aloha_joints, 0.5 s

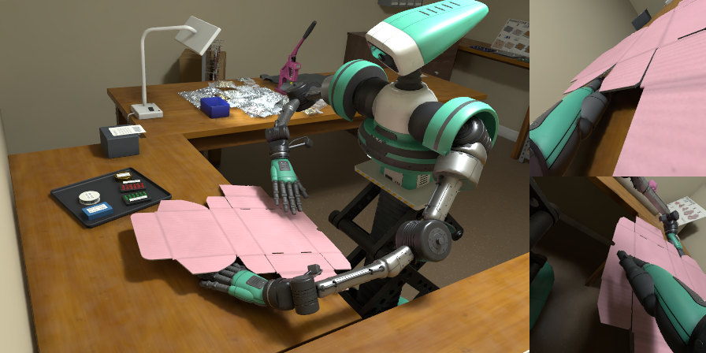R joints 0 71 -16 136 82 -48 -36, 326 -145 804, 4 11 -99, 27 96 11, 28, tips 55 104 75, 27 141 100, 5 152 104, -18 145 97, -39 122 87. L joints 52 23 -24 51 92 -63 -77, 656 161 776, 19 -38 -91, -41 81 -42, 30, tips 55 -104 75, 27 -143 97, 4 -154 102, -18 -145 97, -40 -123 85. Torso joints 213. Base. Camera 1047 871 1525, -47 -76 -46, -87 49 8
[0.909, 0.400, -0.421, 0.884, 1.608, -1.102, -1.347, 0.31, 0.055, -0.104, 0.075, 0.027, -0.143, 0.097, 0.004, -0.154, 0.102, -0.018, -0.145, 0.097, -0.040, -0.123, 0.085, -0.007, 1.240, -0.283, 2.370, 1.426, -0.843, -0.625, 0.29, 0.055, 0.104, 0.075, 0.027, 0.141, 0.100, 0.005, 0.152, 0.104, -0.018, 0.145, 0.097, -0.039, 0.122, 0.087, 0.213, 0.000, 0.000, 0.000]

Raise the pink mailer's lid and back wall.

[0.906, 0.400, -0.419, 0.887, 1.609, -1.099, -1.349, 0.31, 0.055, -0.104, 0.075, 0.026, -0.143, 0.097, 0.004, -0.153, 0.102, -0.018, -0.145, 0.097, -0.040, -0.123, 0.085, 0.301, 0.831, -0.528, 2.290, 0.921, -0.998, -0.156, 0.29, 0.055, 0.104, 0.075, 0.026, 0.144, 0.096, 0.005, 0.154, 0.101, -0.018, 0.145, 0.097, -0.040, 0.123, 0.085, 0.213, 0.000, 0.000, 0.000]
